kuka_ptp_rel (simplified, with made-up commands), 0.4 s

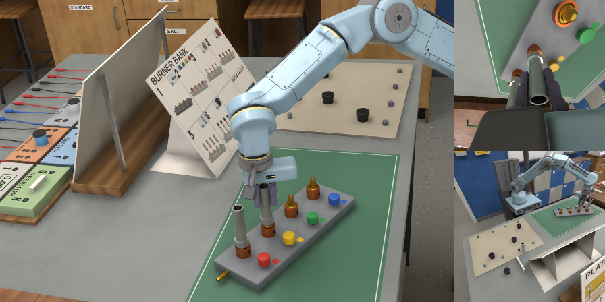R joints -21 49 23 72 -40 74 96, 582 344 113, 0 0 -100, -94 -34 0, 21. Torso joints 518. Base. Camera 261 1320 860, 31 -80 -52, -95 -30 -11

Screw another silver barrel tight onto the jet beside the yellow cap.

PTP_REL {A1 -1.77, A2 -0.60, A3 -4.03, A4 0.06, A5 3.66, A6 -0.77, A7 14.86}
GRIP(13.2)
